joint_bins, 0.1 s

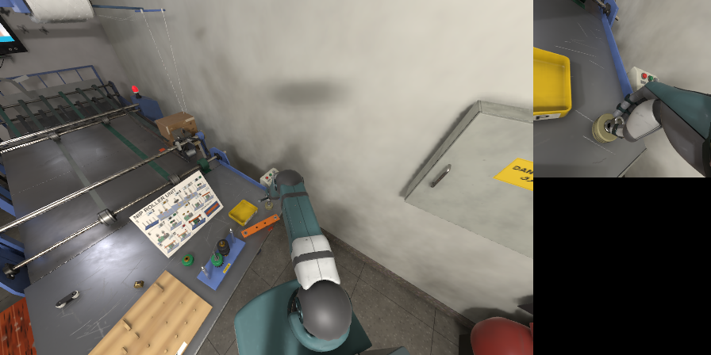R joints 11 77 73 -7 0, 716 -112 65, 0 0 -100, 98 -19 0, 13, tips 15 31 124, 24 58 125, 6 60 126. Torso joints 936. Base. Camera 18 145 993, 68 -24 -69, -33 -94 0

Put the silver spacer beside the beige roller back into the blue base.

123 119 139 126 129 1 128 128 128 128 128 128 128 128 128 128 128 128 128
